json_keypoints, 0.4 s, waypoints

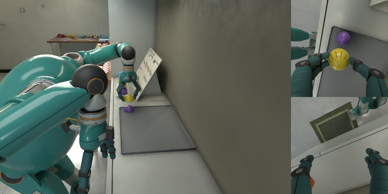R 250 -480 168, 0 0 -100, 36 93 0, 126, tips 0 -75 146, 12 74 147, -12 74 147. L 370 139 106, 0 -1 -100, 98 21 0, 46, tips 0 31 145, 12 -31 147, -12 -32 147. Base. Camera 301 -908 543, 14 91 -38, 99 -14 2
{"right": {"points": [250.2, -480.4, 288.1, 223.5, -548.4, 168.1, 276.4, -412.3, 168.1], "thumb": [0.0, -74.9, 145.6], "index": [11.5, 73.7, 146.7], "middle": [-11.5, 73.7, 146.7]}, "left": {"points": [369.4, 139.6, 226.4, 401.8, 145.8, 106.4, 337.5, 132.1, 106.3], "thumb": [0.0, 31.3, 145.5], "index": [11.5, -31.0, 146.6], "middle": [-11.5, -32.2, 146.6]}, "base": [0.0, 0.0, 0.000]}

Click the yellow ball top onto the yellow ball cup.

{"right": {"points": [250.2, -480.3, 287.9, 223.4, -548.5, 168.0, 276.3, -412.3, 167.8], "index": [11.5, 73.6, 146.8], "middle": [-11.5, 73.6, 146.8]}, "left": {"points": [361.5, 291.7, 227.7, 386.5, 297.1, 107.7, 336.3, 286.4, 107.7], "thumb": [0.0, 14.0, 140.7], "index": [11.5, -17.5, 143.7], "middle": [-11.5, -16.7, 142.8]}, "base": [0.0, 0.1, 0.000]}
